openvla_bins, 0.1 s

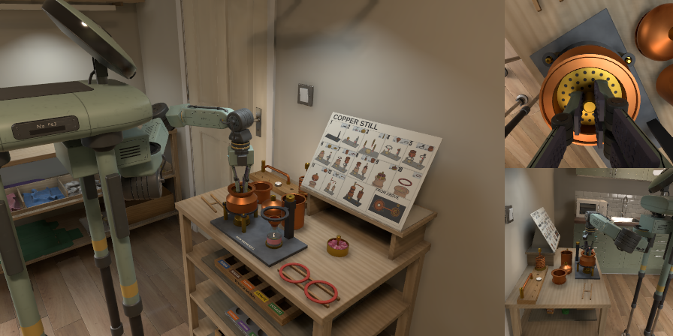R -39 67 1306, 0 92 40, 99 -6 13, 11. Base. Camera 715, 0 -93 -38

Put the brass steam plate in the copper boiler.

128 130 129 128 128 128 14 128 128 128
